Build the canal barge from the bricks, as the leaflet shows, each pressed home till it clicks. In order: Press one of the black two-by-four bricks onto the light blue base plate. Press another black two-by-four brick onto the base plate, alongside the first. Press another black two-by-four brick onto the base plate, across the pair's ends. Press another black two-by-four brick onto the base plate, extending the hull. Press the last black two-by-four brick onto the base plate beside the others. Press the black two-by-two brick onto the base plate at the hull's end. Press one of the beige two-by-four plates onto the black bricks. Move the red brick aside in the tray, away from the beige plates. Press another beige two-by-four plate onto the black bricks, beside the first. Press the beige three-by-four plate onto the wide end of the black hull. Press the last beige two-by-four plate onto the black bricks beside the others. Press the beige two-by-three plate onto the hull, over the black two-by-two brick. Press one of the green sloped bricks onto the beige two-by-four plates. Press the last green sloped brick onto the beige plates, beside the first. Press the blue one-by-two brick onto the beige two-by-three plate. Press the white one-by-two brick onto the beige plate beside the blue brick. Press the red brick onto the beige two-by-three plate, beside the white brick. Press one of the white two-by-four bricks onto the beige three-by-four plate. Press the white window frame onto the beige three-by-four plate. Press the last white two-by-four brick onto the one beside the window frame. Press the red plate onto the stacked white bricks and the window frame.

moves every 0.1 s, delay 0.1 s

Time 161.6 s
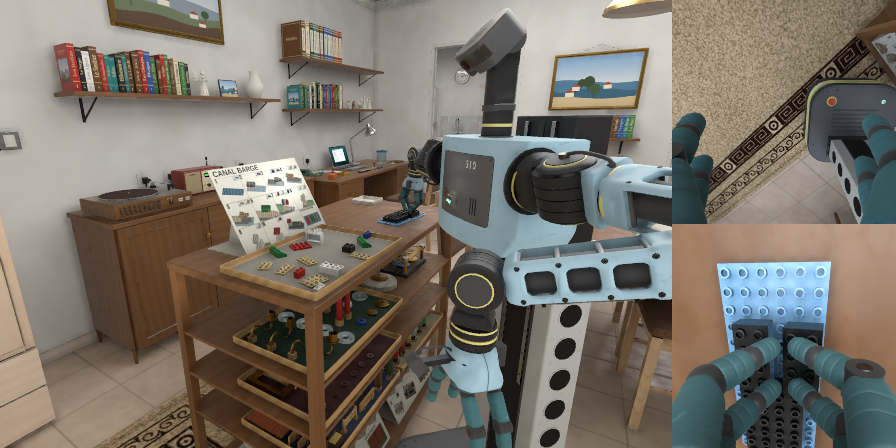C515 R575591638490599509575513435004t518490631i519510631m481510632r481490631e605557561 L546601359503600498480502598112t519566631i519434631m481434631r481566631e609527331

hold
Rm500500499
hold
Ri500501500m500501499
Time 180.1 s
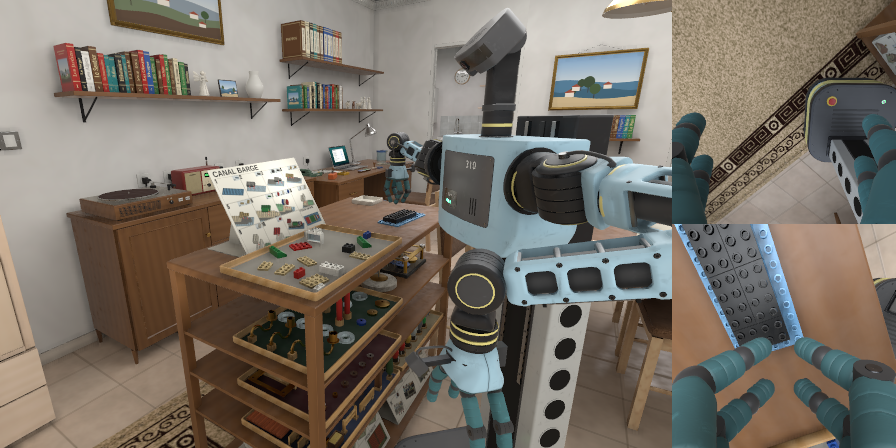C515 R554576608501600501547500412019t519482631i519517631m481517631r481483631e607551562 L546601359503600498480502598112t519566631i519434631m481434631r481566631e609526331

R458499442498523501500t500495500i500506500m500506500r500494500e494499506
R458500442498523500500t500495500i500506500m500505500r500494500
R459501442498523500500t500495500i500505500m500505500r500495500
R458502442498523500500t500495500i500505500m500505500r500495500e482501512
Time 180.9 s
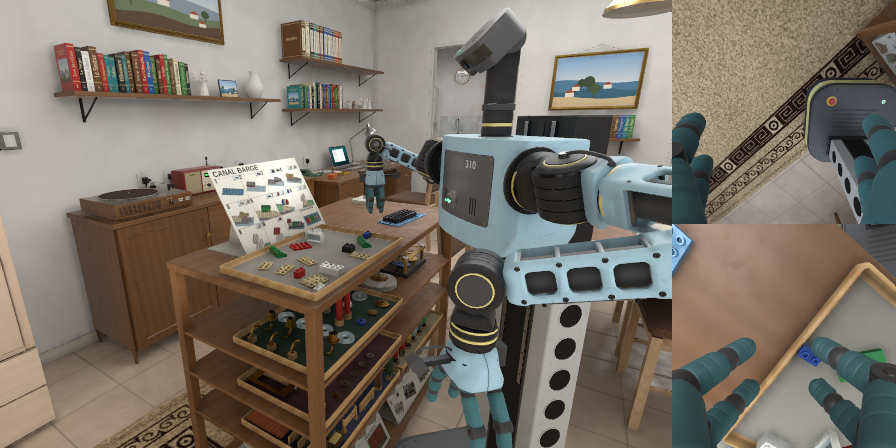C515 R531576575501600500502500400042t519471631i519529631m481529631r481471631e598551569 L546601359503600498480502598112t519566631i519434631m481434631r481566631e610526331

R459508443499522500500
R459509444499522500500
R461510446498521500500e458494514
R463511450498519501500
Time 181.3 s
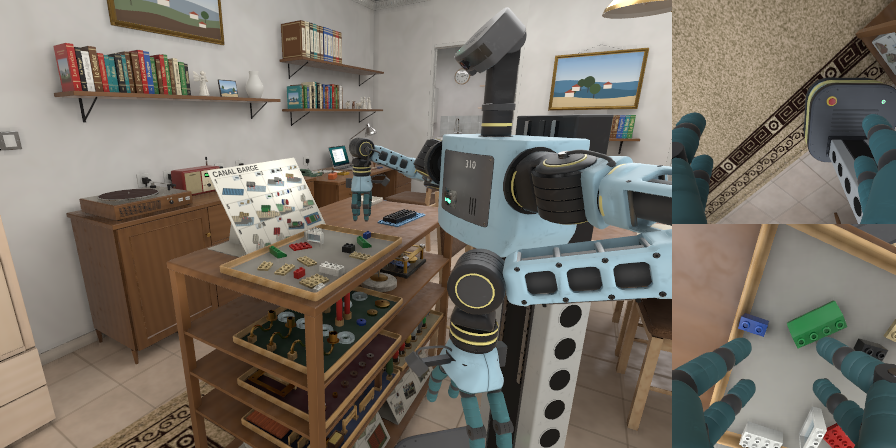C515 R517578556501600500475500403047t519468631i519532631m481531631r481469631e580547577 L546601359503600498480502598112t519566631i519434631m481434631r481566631e610526331

R467512455499516501500
R472513461499513501500
R477514468499510500500e477496502
R482514475499507500500
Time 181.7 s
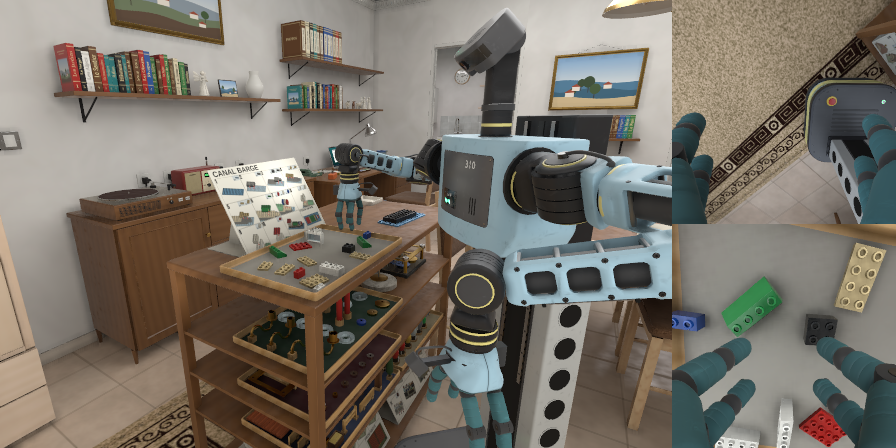C515 R508582543501600500459500409048t519468631i519532631m481531631r481468631e566543579 L546601359503600498480502598112t519566631i519434631m481434631r481566631e610526331

R487512483
R492510490499502501500
R495507494
hold
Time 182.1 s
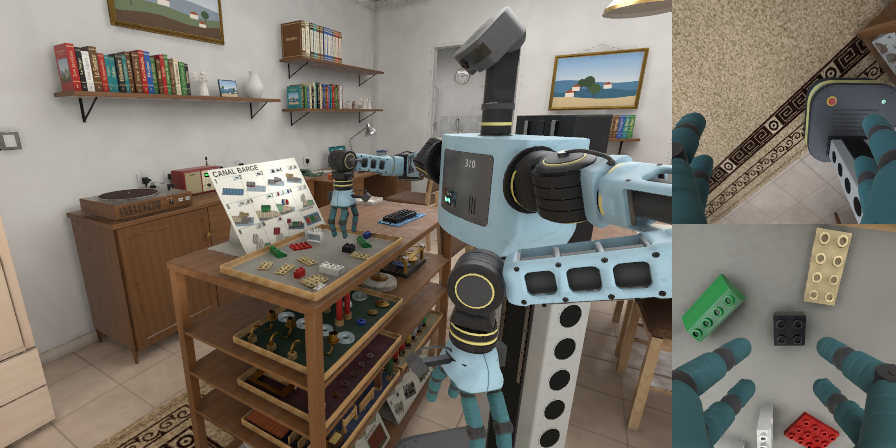C515 R504585538501600499455500411048t519468631i519532631m481531631r481468631e562541580 L546601359503600498480502598112t519566631i519434631m481434631r481566631e610526331

hold
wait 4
R498501498
R497502498
hold
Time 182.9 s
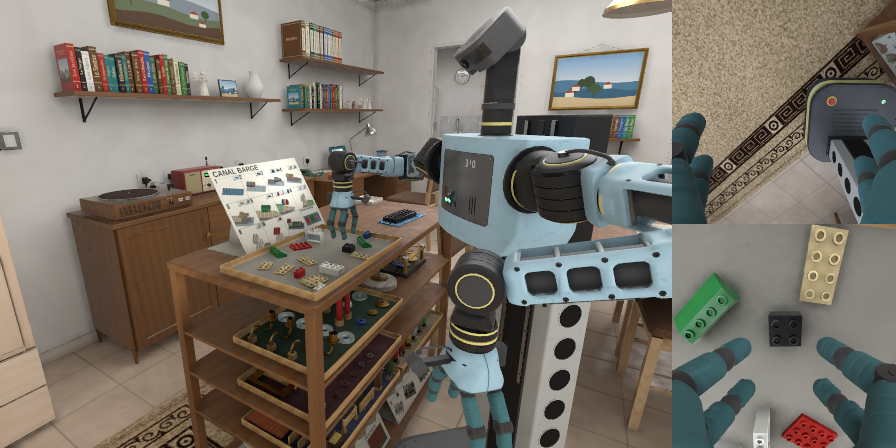C515 R504586537500600498455499411048t519468631i519532631m481531631r481468631e562541580 L546601359503600498480502598112t519566631i519434631m481434631r481566631e610526331

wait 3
R499501498t500501500i500499500r500501500
R499503497
R499506497
R499509496
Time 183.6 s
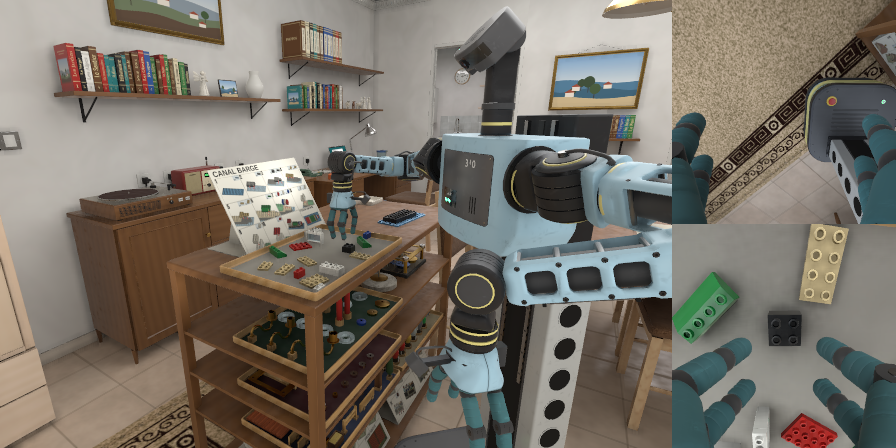C515 R504586537500600498455499411046t519469631i519532631m481531631r481469631e562541580 L546601359503600498480502598112t519566631i519434631m481434631r481566631e610526331

R498511497501500500500e511513498
R498513498
R498514498
R499514498e514516497
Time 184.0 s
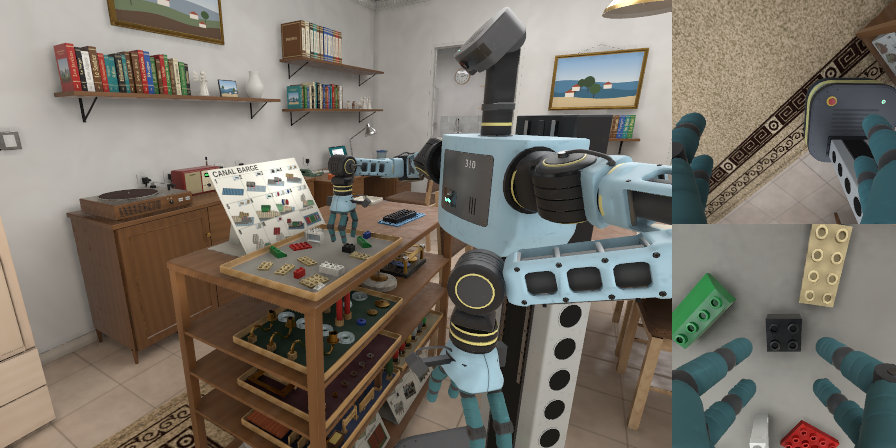C515 R504589537500600499455499411046t519469631i519531631m481531631r481469631e562542579 L546601359503600498480502598112t519566631i519434631m481434631r481566631e610526331

R499514498
R499514498
R498514498
R498513498
